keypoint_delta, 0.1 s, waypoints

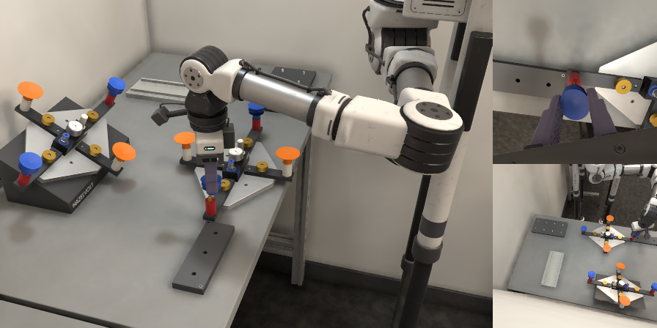R -70 613 852, 0 100 0, -9 0 100, 30. Base. Camera 1573, 0 56 83, 100 1 0

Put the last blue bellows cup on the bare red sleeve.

R496510500500501509501501492 B500500500
